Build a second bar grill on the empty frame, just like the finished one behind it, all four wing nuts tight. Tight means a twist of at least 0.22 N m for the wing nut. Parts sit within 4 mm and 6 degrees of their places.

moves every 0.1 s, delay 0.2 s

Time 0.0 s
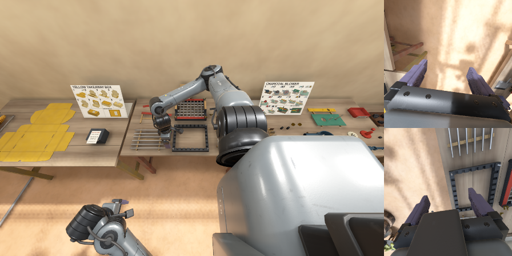C558 R469688344500600500501500600094e530596377 L429671244500600500499500400094e497646193 E410558

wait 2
Le495499495
Le492498493
hold
Le496498497
hold
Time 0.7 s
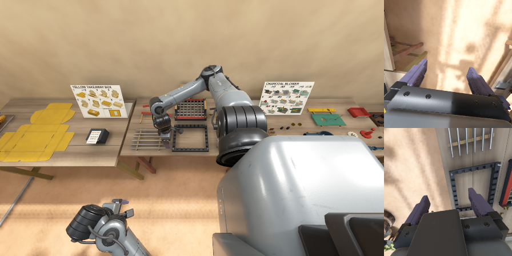C558 R469688344500600500501500600094e530596377 L429671244500600500499500400094e495645191 E410558

hold
hold
hold
hold
B500500499
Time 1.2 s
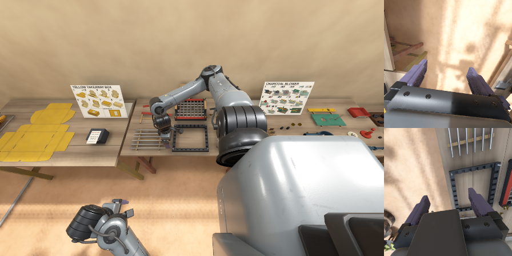C558 R469688344500600500501500600094e530597377 L429671244500600500499500400094e494645190 E410558

B500500495
B501501489
B501501482
B502502475
B502502468
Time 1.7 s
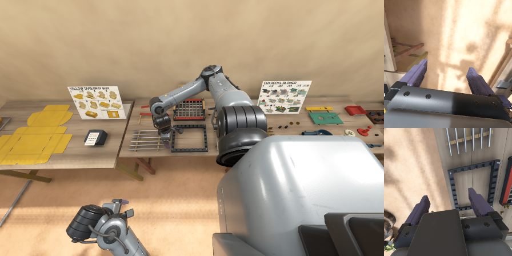C558 R469688344500600500502500600094e530597377 L429671245500600500498500400094e494645190 E410558

B503502462
B503503456
B503504451
B504504445
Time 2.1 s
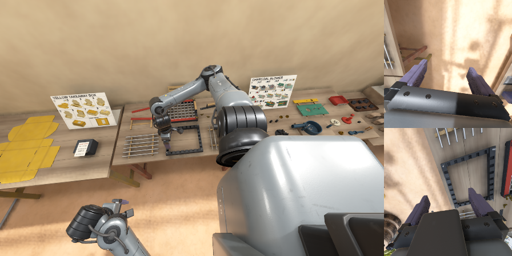C558 R463686341500600500500500600094e523594374 L424669241500600500499500400094e489643188 E410558

B504503440
B504504436
B505504432
B505505428
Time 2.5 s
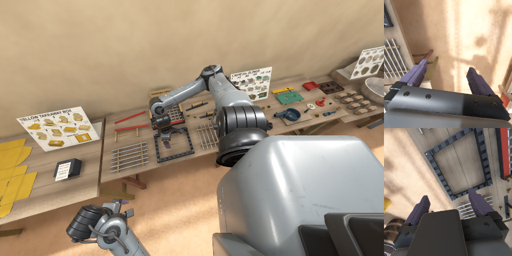C558 R464688342500600500502500600094e522597374 L423671243500600500498500400094e489645187 E410558

B505505425
B505505422
B506505420
B506505419
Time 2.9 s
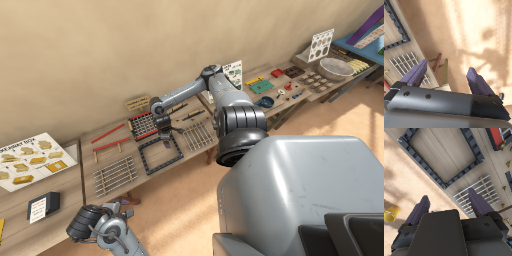C558 R460684343500600500500500600094e521593376 L422668242500600500500500400094e488641189 E410558

B506505417
B506505417
B506505417
B506505417
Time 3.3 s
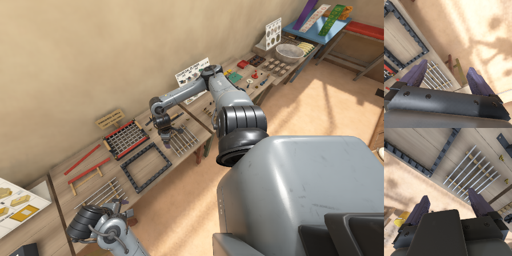C557 R465684345500600500503500600094e522593377 L423667246500600500497500400094e489641190 E410558

B506505418
B506505420
B505505423
B505504425
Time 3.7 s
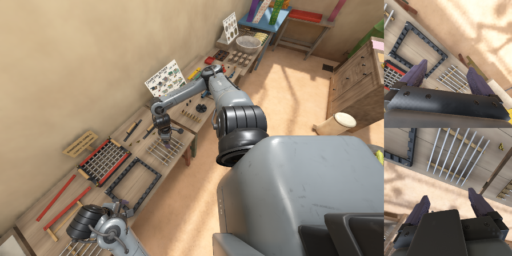C558 R471687341500600500503500600094e529596373 L430670242500600500497500400094e495644186 E410558

B505504428
B505504432
B504504437
B504504441
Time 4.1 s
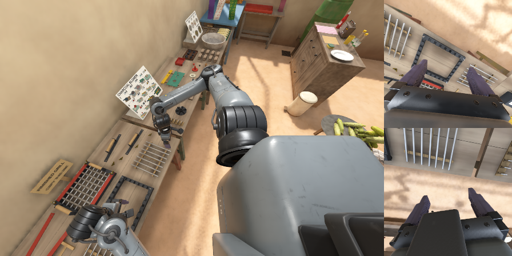C557 R463684341500600500500500600094e524592374 L424667241500600500500500400094e490640187 E410558

B504504446
B503503451
B503503457
B502502463
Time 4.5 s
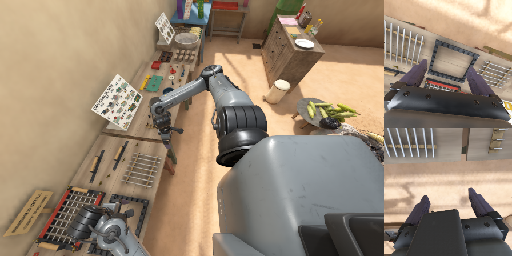C559 R463687341500600500500500600094e521595374 L424670241500600500499500400094e490644187 E410558

B502502470
B502502476
B501501483
B501500489
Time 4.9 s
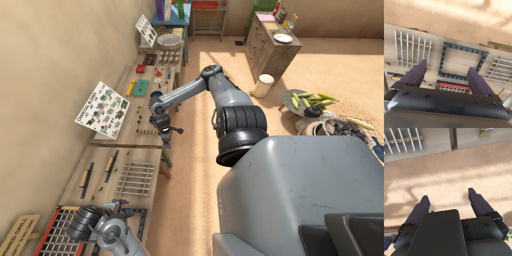C558 R465684341500600500499500600094e525593375 L427667241500600500500500400094e493641188 E410558

hold
hold
hold
hold
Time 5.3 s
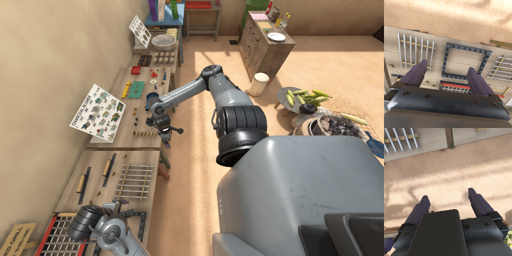C558 R464687346500600500500500600094e525596379 L425670246500600500499500400094e490644192 E410558

hold
E502500
E514500
E536499
E566498
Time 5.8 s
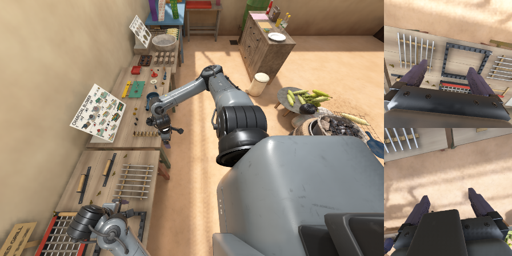C558 R464687346500600500500500600094e525596379 L425670246500600500499500400094e490644192 E410558

E597496
E623495
E643495
E655495
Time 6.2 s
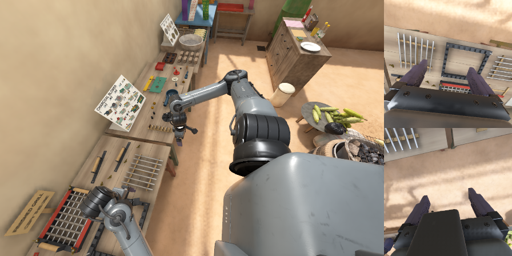C558 R485686345500600500517500599094e550595367 L430670253500600500482500402094e485643189 E424558

E659495
E654495
E641495
E621495
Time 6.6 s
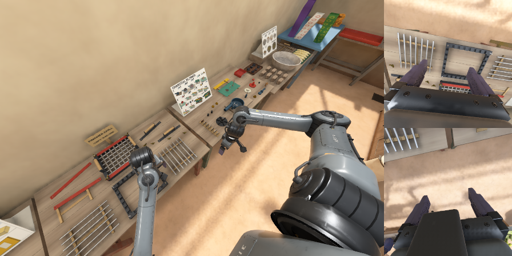C557 R552686335500600500572500570094e618595315 L453669293500600500428500431094e461643209 E461556

E594496
E562498
hold
hold
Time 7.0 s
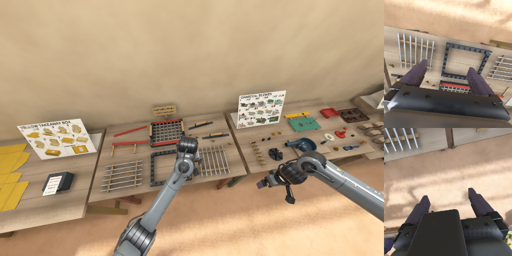C556 R603689284500600500599500516094e646597230 L498672306500600500401500484094e456646233 E493555

hold
hold
hold
hold
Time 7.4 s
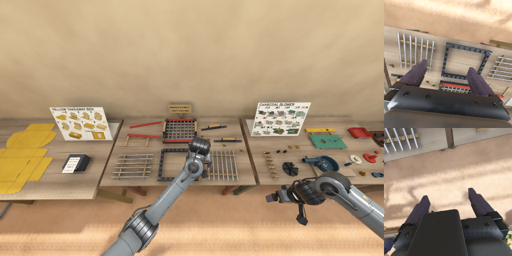C555 R610687270500600500600500501094e644596210 L510670308500600500400500499094e457644242 E500555

hold
R498501504500500500497 L497502501500500500497
R495502509500500500486e496510507 L493505503500500500487
R489504517e493515516 L486511505
R485506525500500500472e489520525 L481516507e495506491
R480508532e486521532 L475519509e494507490
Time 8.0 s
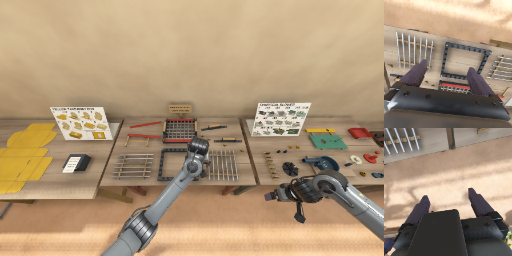C555 R609688273500600500600500501094e643598211 L508672309500600500400500500094e456644241 E500555

R478508536500500500470e484516538 L472521511500500500465
R478507538e483510540 L470523512
R479507537500500500485e483505540 L469523512501500500470
R479508537e482502539 L469524512
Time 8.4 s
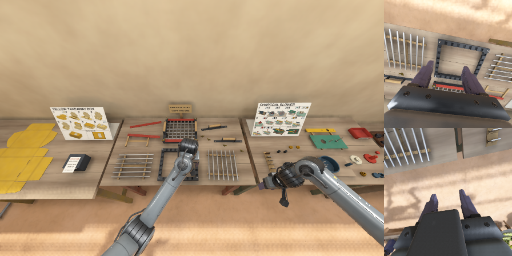C555 R600691287500600500600500501051e637606224 L496681313500600500400500500060e453647238 E500555

R479508537500500500490e481499539 L469524512500500500489
R481506534e482496535 L473521511
R484505528500500500496e484495529 L478518508500500500496
R489504519e488495520 L486512505
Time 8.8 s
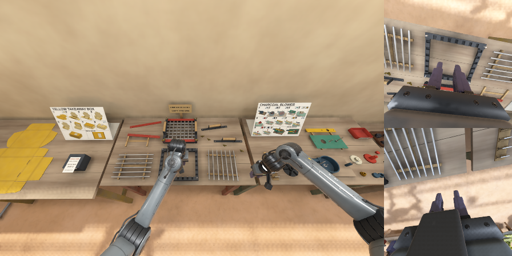C555 R591694303500600500600500501028e629607242 L483691318500600500400500499028e450648236 E500555

R494503512e493497511 L491508503
R498502505e497499504
hold
hold
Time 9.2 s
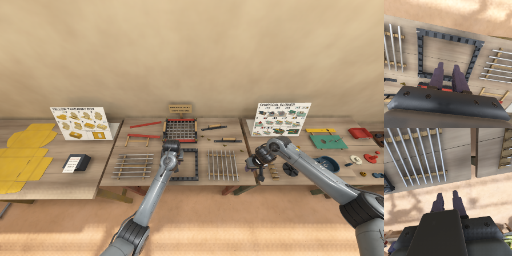C555 R587696311500600499600500501024e623605252 L477696320500600500400500499024e449648235 E500555

hold
R496500501 L497501499500502500500
R492502504e496498506 L492501499500504500500
R486504508501500500500e492496512 L484502499500507500500
R481505511 L478503498500511500500
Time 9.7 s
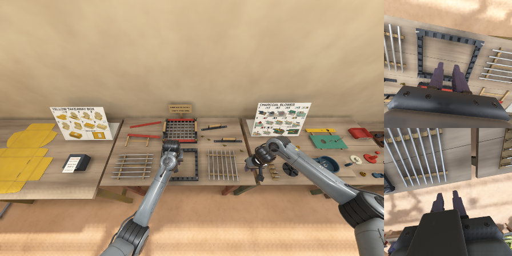C555 R586696311500600500600500501024e623606252 L477696320500600500400500501024e449649235 E500555

R474506514 L473506497500515500500
R469507516 L469507498500516500500
R466508519 L468506499500517500500
R467508519 L468505498500517500500
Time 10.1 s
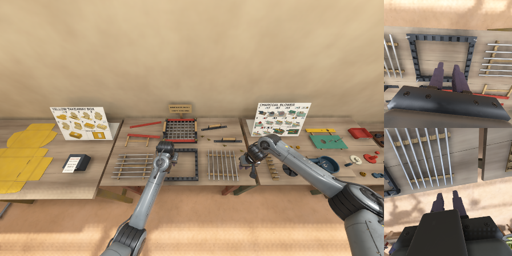C555 R579698315500600500600500501024e617606258 L469697319500600500401500514024e446650232 E500555

R472507516 L468505497500517500500
R478505513 L468505497501517500500
R485503509 L468505496500517500500
R491502505 L469505496500516501500
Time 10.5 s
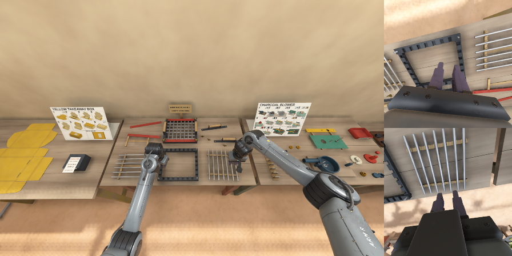C555 R564702323499600500600501501024e604609267 L453700318500600500409500542024e443651229 E500555

L472505498500515501500
L475504498500513500500
R500500500 L482503498500509500500
L490502499500505500500
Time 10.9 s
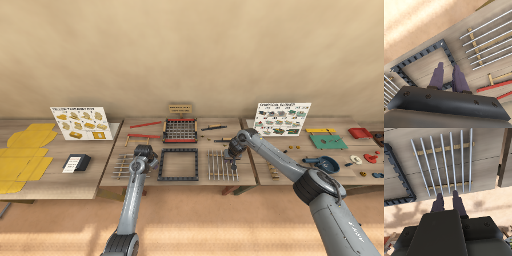C555 R559703326500600500600500501024e599610269 L440702317500600500422500563024e440652226 E500555

L495501500
hold
hold
hold
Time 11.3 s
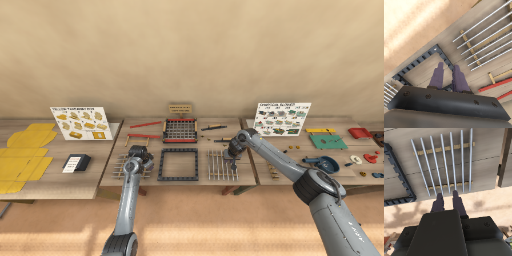C555 R559703326500600500600500501024e599610269 L434703316500600500429500570024e440652226 E500555

R496502501 L498501499500502500500
R491504502 L494502499500505500500
R482507504 L486503498500508500500
R474510506 L479504498500511500500
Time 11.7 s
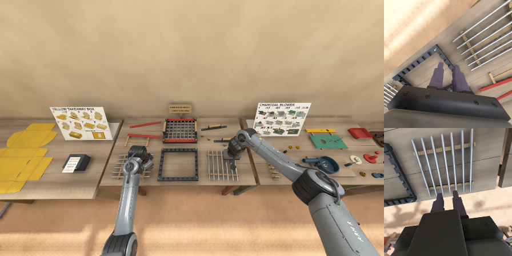C555 R558703326500600500600500501024e598610270 L434704316500600500430500572024e439652226 E500555

R465512507 L473506497500514500500
R461514507500500499500 L471506496500516500500
R464513507 L471506495500517500500
R469511506 L470507495500517500500
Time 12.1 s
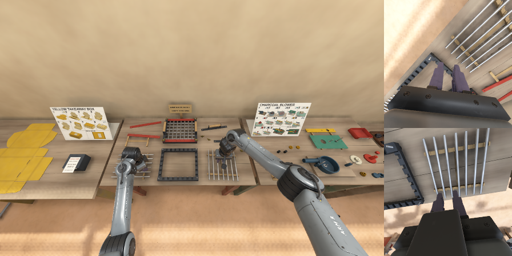C555 R548707328500600500600500501024e588612273 L425705315500600500442500581024e438652226 E500555

R480508504 L471507496500517500500
R487505503 L471506496500517501500
R494502503 L471506497500517500500
L471506497500517500500
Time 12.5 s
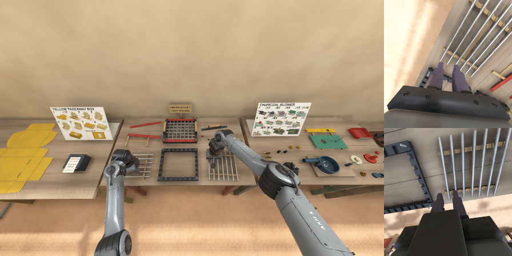C555 R534712331500600500600500501024e573614276 L412708313500600500465500594024e434652227 E500555

L474505496501515500500
L478504495500513500500
R501500499 L484503496500509500500
L490502499500505500500
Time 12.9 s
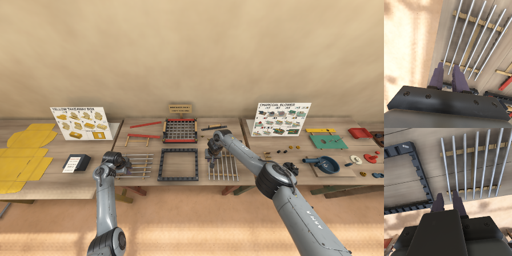C555 R533713331500600500600500501024e570614276 L399711311500600500492500600024e429651228 E500555

L496501499500502500500
hold
L500500500
hold
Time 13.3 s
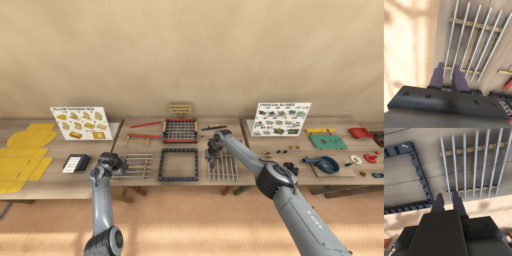C555 R533713331500600500600500501024e571614276 L395712310500600500499500600024e426650229 E500555

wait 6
L499500499
B500500499
L498500498 B500500498
L497500497 B500500497
L497500497500499500500 B500500496
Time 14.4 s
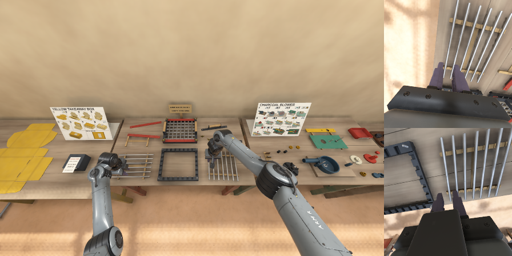C555 R533713331500600500600500501024e571614276 L395712310500600500499500600024e426650229 E500555

L496500496 B500500495
L495500496500499500500 B500500494
L494500495500498500500 B500500493
L494500494 B500500492
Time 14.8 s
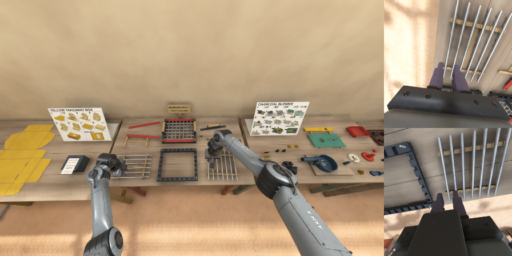C555 R533713331500600500600500501024e571614276 L393712309500600500498500600024e426650228 E500555

L494500493500498500500 B500500491
L493500492 B500500490
L491500492500498500500 B500500490
L491500492500498501500 B500500489
